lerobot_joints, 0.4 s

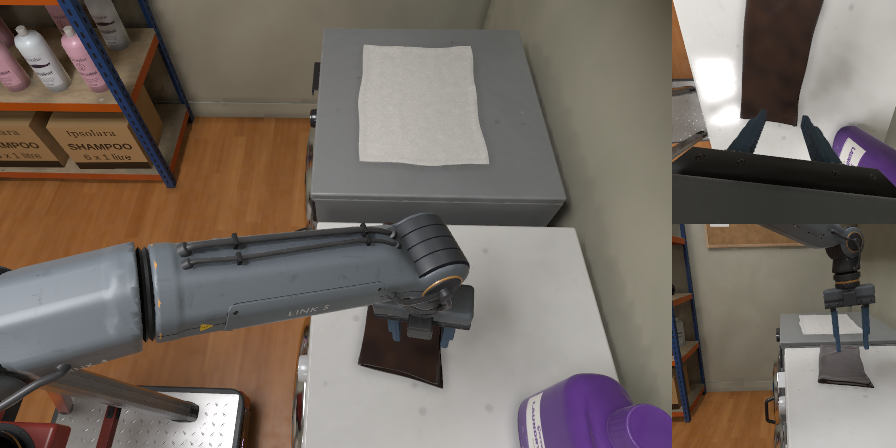R joints -20 33 78 -4 63 -60, 738 224 953, 13 -2 -99, 98 -15 13, 64. Torso joints 522. Camera 619 6 1659, -3 52 -86, 100 3 -2
{"j1.pos": -19.9, "j2.pos": 32.7, "j3.pos": 77.9, "j4.pos": -3.9, "j5.pos": 62.8, "j6.pos": -59.6, "grip.pos": 50, "t1.pos": 522.0}

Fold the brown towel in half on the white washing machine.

{"j1.pos": -26.6, "j2.pos": 29.7, "j3.pos": 77.1, "j4.pos": -4.4, "j5.pos": 67.2, "j6.pos": -52.9, "grip.pos": 50, "t1.pos": 522.0}
